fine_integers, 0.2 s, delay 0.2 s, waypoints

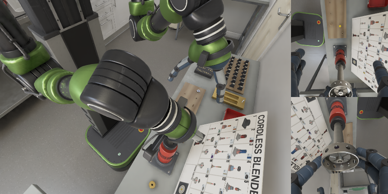R 476 -79 1092, -3 47 -88, -100 -7 0, 60, tips 0 -38 145, 12 39 147, -12 38 147. L 458 41 1125, 0 0 -100, 100 2 0, 126, tips 0 75 146, 12 -74 147, -12 -74 147. Base. Camera 521 -265 1434, -38 47 -79, 78 63 0
47585,-7868,109243,-20227,18792,5046,5973,0,-3850,14504,1152,3885,14667,-1151,3782,14669,45763,4110,112462,21969,22448,7,12610,0,7529,14552,1152,-7370,14674,-1151,-7390,14680,0,0,0

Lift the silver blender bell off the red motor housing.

47560,-7890,109568,-20174,18728,5079,4486,0,-1656,14040,1152,1997,14370,-1151,1805,14319,45736,4101,112468,21905,22430,-94,12610,0,7399,14566,1151,-7417,14670,-1151,-7428,14677,-15,3,-3
